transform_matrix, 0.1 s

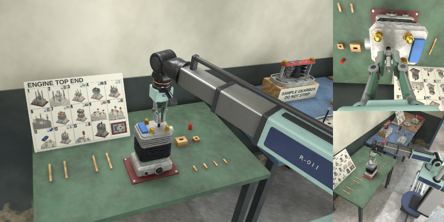R 720 259 248, 0 0 -100, -10 99 0, 15. Base. Camera -109 606 850, 77 -35 -54, -36 -93 8
matrix: -0.995 -0.103 0.003 0.720 -0.103 0.995 -0.002 0.259 -0.003 -0.002 -1.000 0.248; gripper: 0.015
base: 0.000 0.000 0.000

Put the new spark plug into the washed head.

matrix: -0.995 -0.103 0.003 0.720 -0.103 0.995 -0.002 0.259 -0.003 -0.002 -1.000 0.237; gripper: 0.008
